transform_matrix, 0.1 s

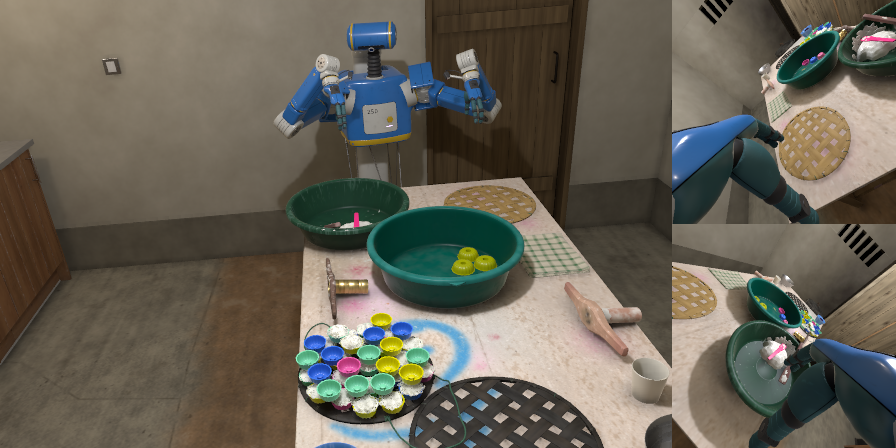R 558 -248 320, 0 0 -100, 100 0 0, 96, tips 15 -12 123, 21 106 124, 4 106 125. L 567 272 276, 0 0 -100, -100 0 0, 96, tips 15 12 123, 21 -106 124, 4 -106 125. Base. Camera 2725 -576 1007, -88 11 -45, 17 98 -8
right matrix: 0.001 1.000 -0.003 0.558 1.000 -0.001 -0.003 -0.248 -0.003 -0.003 -1.000 0.320; gripper: 0.096; thumb: 0.015 -0.012 0.123; index: 0.021 0.106 0.124; middle: 0.004 0.106 0.125
left matrix: 0.000 -1.000 -0.002 0.567 -1.000 0.000 -0.003 0.272 0.003 0.002 -1.000 0.276; gripper: 0.096; thumb: 0.015 0.012 0.123; index: 0.021 -0.106 0.124; middle: 0.004 -0.106 0.125
base: 0.000 0.000 0.000

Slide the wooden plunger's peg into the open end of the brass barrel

right matrix: 0.000 1.000 -0.003 0.558 1.000 0.000 -0.002 -0.249 -0.002 -0.003 -1.000 0.320
left matrix: 0.000 -1.000 -0.002 0.568 -1.000 0.000 -0.002 0.271 0.002 0.002 -1.000 0.277
base: 0.001 -0.041 0.049
